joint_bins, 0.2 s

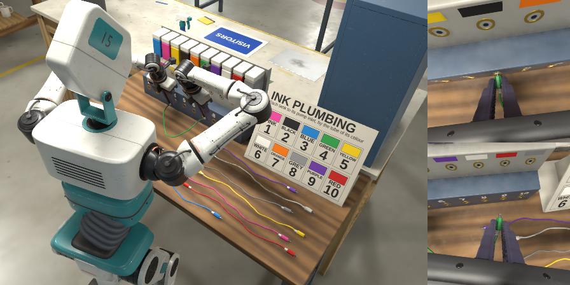R joints 120 39 -103 114 -87 92 -76, 463 -189 150, 32 -20 -93, -53 -85 0, 13. L joints 105 16 -106 80 -90 66 -132, 595 32 62, 35 -11 -93, -30 -96 0, 13. Torso joints 330. Base. Camera -601 -587 1071, 69 24 -69, 35 -94 3

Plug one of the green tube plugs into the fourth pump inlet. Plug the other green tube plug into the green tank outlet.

128 128 128 128 128 128 128 0 128 127 128 126 128 128 127 0 128 128 128 128
